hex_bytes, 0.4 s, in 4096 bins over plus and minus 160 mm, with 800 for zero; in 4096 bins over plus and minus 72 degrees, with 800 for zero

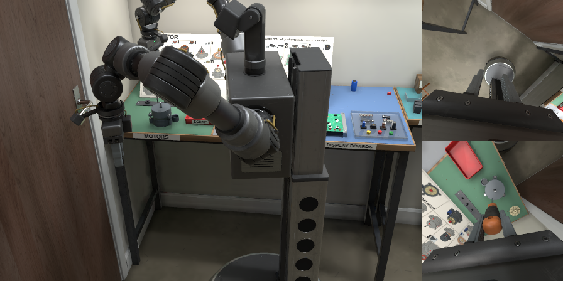R -266 713 1799, 0 100 1, -50 1 -87, 31. L -270 660 1039, 0 100 0, -13 0 99, 39. Base. Camera 962, -2 51 86, 100 4 0

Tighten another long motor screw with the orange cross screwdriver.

7C68C58008007FD358CD9800800800800800800A4F800800800
